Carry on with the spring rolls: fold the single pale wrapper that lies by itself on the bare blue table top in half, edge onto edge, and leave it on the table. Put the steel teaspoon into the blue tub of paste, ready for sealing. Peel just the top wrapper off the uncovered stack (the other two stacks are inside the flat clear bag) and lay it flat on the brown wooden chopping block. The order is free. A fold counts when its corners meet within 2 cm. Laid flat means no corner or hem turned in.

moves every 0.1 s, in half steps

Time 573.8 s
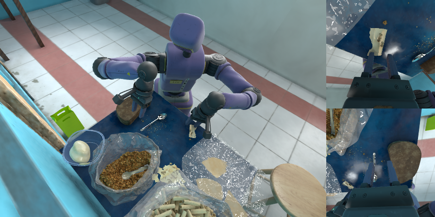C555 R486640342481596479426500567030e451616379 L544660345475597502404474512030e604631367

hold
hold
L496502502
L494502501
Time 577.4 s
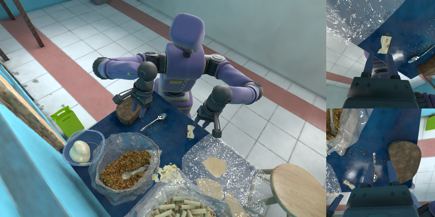C555 R486640342481596479426500567030e451616379 L549648336486599494401486509030e600623366

hold
hold
hold
hold
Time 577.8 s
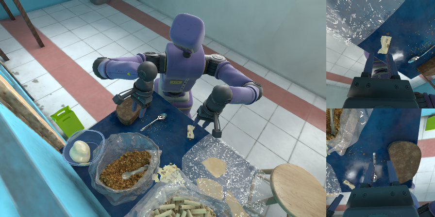C555 R486640342481596479426500567030e451616379 L549648336486599494401486509030e600623366

hold
hold
hold
hold
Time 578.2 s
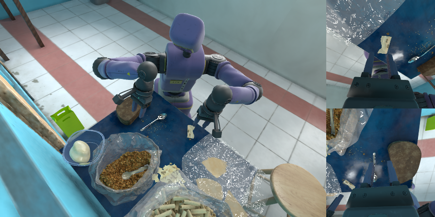C555 R486640342481596479426500567030e451616379 L549648336486599494401486509030e600623366

hold
hold
hold
hold
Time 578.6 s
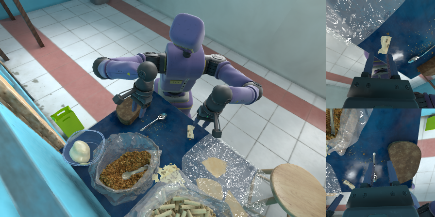C555 R486640342481596479426500567030e451616379 L549648336486599494401486509030e600623366

hold
hold
hold
hold
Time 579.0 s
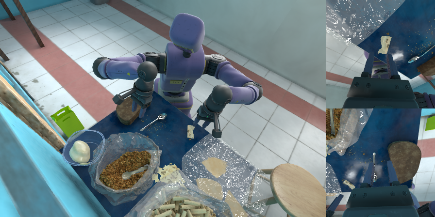C555 R486640342481596479426500567030e451616379 L549648336486599494401486509030e600623366

hold
hold
hold
hold
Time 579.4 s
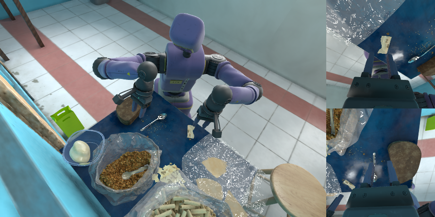C555 R486640342481596479426500567030e451616379 L549648336486599494401486509030e600623366

hold
hold
hold
hold
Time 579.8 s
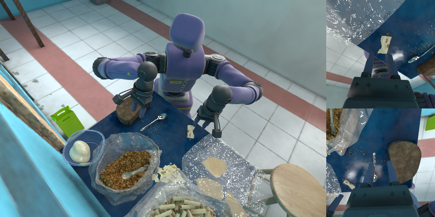C555 R486640342481596479426500567030e451616379 L549648336486599494401486509030e600623366

hold
hold
hold
hold
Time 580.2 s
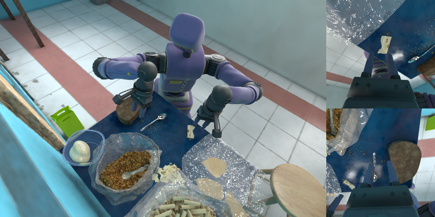C555 R486640342481596479426500567030e451616379 L549648336486599494401486509030e600623366

hold
hold
hold
hold
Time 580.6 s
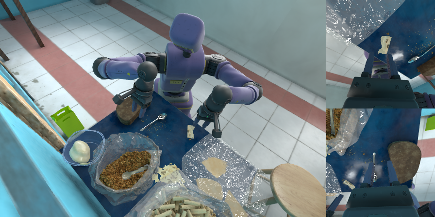C555 R486640342481596479426500567030e451616379 L549648336486599494401486509030e600623366

hold
hold
hold
hold
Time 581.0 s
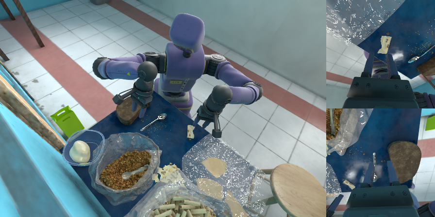C555 R486640342481596479426500567030e451616379 L549648336486599494401486509030e600623366

hold
hold
hold
hold
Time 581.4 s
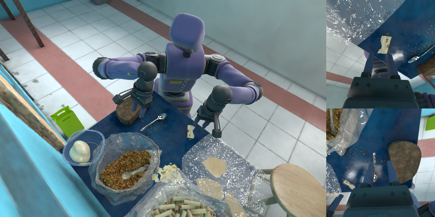C555 R486640342481596479426500567030e451616379 L549648336486599494401486509030e600623366

hold
hold
L501502506501494498503
L501506508501486498494
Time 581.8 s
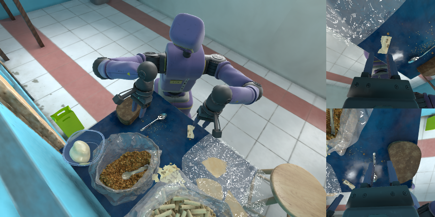C555 R486640342481596479426500567030e451616379 L549649337487599494401487507033e600623366

L500512513502478497500
L501514516506470495489e500500500
L500516517506466495500e496496499
L500516517506466495496
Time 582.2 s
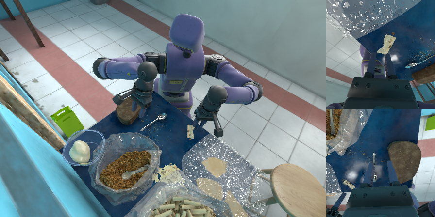C555 R486640342481596479426500567030e451616379 L548652339491599495402491486021e600622366

L501514518506468495500
L501514516505472496500
L500518513504480498500
L500524513501488498500
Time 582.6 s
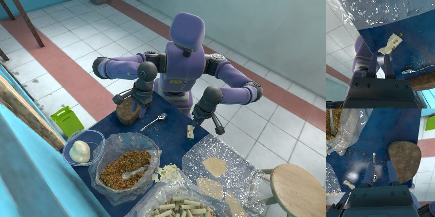C555 R486640342481596480426500567030e451616379 L548656342495600498407494465017e600623366

L501524508500494500500
L501524506
L502520504
L500514503
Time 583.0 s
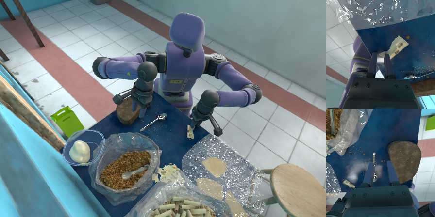C555 R486640342481596479426500567030e451616379 L548661343495600498408495462017e601626366

L500506503
hold
hold
hold
